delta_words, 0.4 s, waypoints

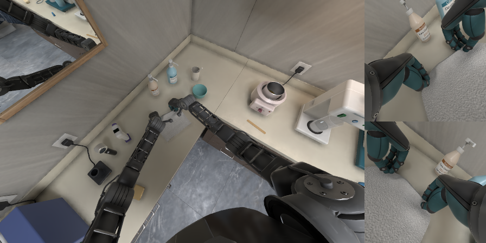R -61 798 430, -2 100 0, -78 -2 63, 3, tips 16 39 123, 21 57 125, 4 57 124, -13 54 122. L -170 799 342, 0 100 3, 46 3 -89, 0, tips 16 -42 122, 21 -52 124, 4 -55 124, -13 -52 122. Base. Camera 1696, 0 92 39, 100 0 0

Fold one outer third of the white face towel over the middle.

R right 1 up 2 close 3t501507498i500496499m500498499r500500500 L right 1 up 1 near 1 tipaway 0t500495499i499503499m500503500r500502500 B500500500
